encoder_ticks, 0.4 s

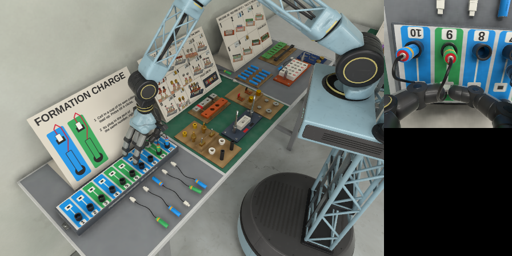R joints -3 56 30 97 -40 36 -18, 699 295 52, 1 4 -100, 31 95 4, 4, tips 0 -17 159, 30 95 176, 0 11 161, -30 95 176. Torso joints 581. Base. Camera 245 956 915, 27 -66 -70, -92 -38 1
2015,2687,2387,3149,1594,2461,1846,4,0,-17,159,30,95,176,0,11,161,-30,95,176,581,0,0,2048

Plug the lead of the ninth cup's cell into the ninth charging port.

2016,2694,2385,3147,1592,2455,1844,0,0,-7,153,30,95,176,0,-5,152,-30,95,176,581,0,0,2048
